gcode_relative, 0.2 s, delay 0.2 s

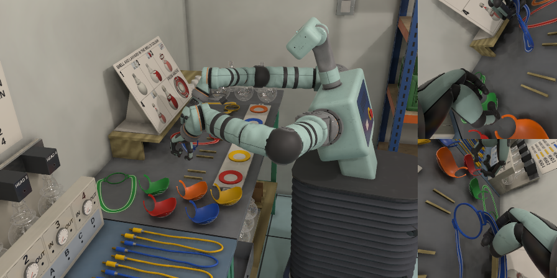R 583 208 934, 24 -9 -97, 36 93 0, 0, tips 12 49 83, 21 20 76, 5 38 52. L 516 389 919, 0 0 -100, -98 21 0, 9, tips 14 -24 91, 15 -55 92, 5 -37 63. Base. Camera -48 1399 1596, 37 -80 -47, -92 -40 -5

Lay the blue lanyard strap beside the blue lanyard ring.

T1 G91 G1 X13.1 Y8.3 Z16.6 A-0.6 B-2.0 C3.7 S0.0
T2 G91 G1 X0.0 Y0.0 Z0.0 A0.0 B0.0 C0.0 S9.1
